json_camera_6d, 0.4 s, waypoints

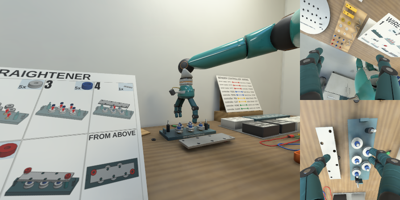R 169 79 477, 0 100 5, -33 -5 94, 96, tips 0 -58 146, 12 55 147, -12 55 147. L -464 -176 1, 0 100 4, 75 -2 66, 126, tips 0 75 145, 12 -74 147, -12 -74 147. Base. Head -41 2. Camera 201, 0 -100 -4
{"right": {"position": [0.169, 0.079, 0.477], "rotation": [-0.946, 0.021, -0.325, -0.325, -0.047, 0.944], "gripper": 0.096, "thumb": [0.000, -0.058, 0.146], "index": [0.012, 0.055, 0.147], "middle": [-0.012, 0.055, 0.147]}, "left": {"position": [-0.464, -0.176, 0.001], "rotation": [-0.662, -0.026, 0.749, 0.750, -0.024, 0.661], "gripper": 0.126, "thumb": [0.000, 0.075, 0.145], "index": [0.012, -0.074, 0.147], "middle": [-0.012, -0.074, 0.147]}, "base": [0.000, 0.000, 0.000], "head": [-0.721, 0.037]}

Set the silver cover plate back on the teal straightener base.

{"right": {"position": [0.232, 0.093, 0.421], "rotation": [-0.943, 0.021, -0.332, -0.333, -0.041, 0.942], "gripper": 0.077, "thumb": [0.000, -0.048, 0.146], "index": [0.012, 0.047, 0.147], "middle": [-0.012, 0.046, 0.146]}, "left": {"position": [-0.463, -0.176, 0.001], "rotation": [-0.661, -0.028, 0.750, 0.750, -0.024, 0.661], "gripper": 0.126, "thumb": [0.000, 0.075, 0.145], "index": [0.012, -0.074, 0.147], "middle": [-0.012, -0.074, 0.147]}, "base": [0.000, 0.000, 0.000], "head": [-0.720, 0.037]}
